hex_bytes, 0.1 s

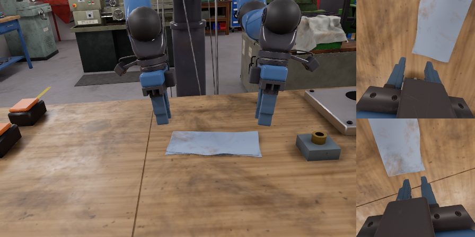R -55 310 617, 11 99 -8, -13 -7 -99, 25. L 181 307 580, -14 97 -18, 14 20 97, 44. Camera 402, -3 46 89, 100 6 0

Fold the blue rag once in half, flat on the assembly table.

7777F378280A7FE8054F77737FF7858077FF8021C8
